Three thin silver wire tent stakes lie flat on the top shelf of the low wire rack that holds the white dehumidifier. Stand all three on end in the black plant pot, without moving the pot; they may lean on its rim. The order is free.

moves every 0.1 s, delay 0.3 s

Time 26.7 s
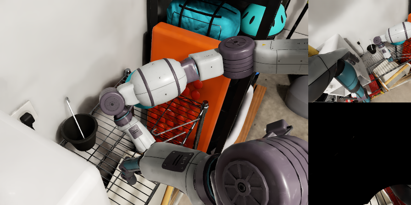C549 R497710375526596515549500413000t524546633i528566636m509554590e569638422 L506616297500600500586500449119t521514652i530370654m506370654e552620188

Rm500500496
R500498500m500500496
hold
Rm500501497
hold
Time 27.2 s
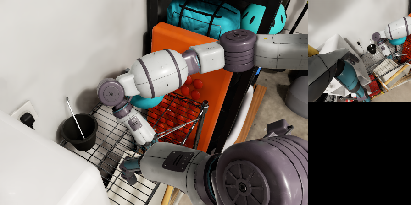C549 R497700375525596514549500413000t524546633i528565636m509554584e569635424 L506616297500600500586500449119t521514652i530370654m506370654e552620188

R500497500500500501500e500495504
R499482500499501506500e506489519
R497465501497502511500m500500499e512484532
R493454501496502516500i501495497e514480535
R488451501496502517500t500505497i501494496m500501499e512479529
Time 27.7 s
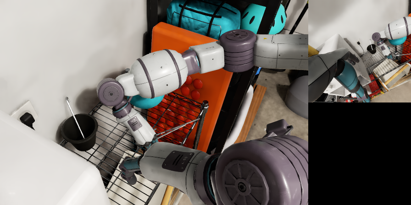C549 R497699375524596514549501413000t524546633i528565636m509555581e569633427 L506616297500600500586500449119t521514652i530370654m506370654e552621188

R480452499495502518500t500506497i501493496m500501499e508480521
R473456498495503518500i501494496e505482514
R467462498495503518500t501506497i501493496e502485508
R463464499495502518500t501507497i502492496e499486504
R461469499495502518500t501508496i502492495e498489500
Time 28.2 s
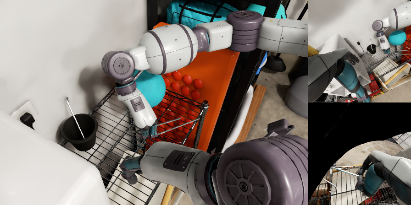C549 R489676375496600508544509411000t524546633i528565636m509556579e574623440 L506616297500600500586500449119t521514652i530370654m506370654e552620188

R459472498496502519500e497491498
R456473498496502519500i501492495e496493495
R455478498496502519500e495497493
R454480497496503519500e495499491
R453481497496503519500e494499490
